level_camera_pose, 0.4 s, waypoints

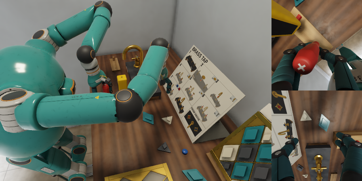R 86 541 610, 0 100 0, -97 0 -22, 104, tips 0 -61 146, 12 60 147, -12 60 147. L -164 566 618, 18 98 1, -58 11 -81, 0, tips 0 6 142, 12 -19 148, -12 -1 141. Base. Camera 692, -1 65 76, 100 2 0
R521635403500600500403500478104t500500500i500500500m500500500 L459641405518598501442511419000t500500500i500500500m500500500 B500500500

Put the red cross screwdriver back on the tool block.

Rm500500499 L459641405518598501442511419003t500503500i500498500m500498500
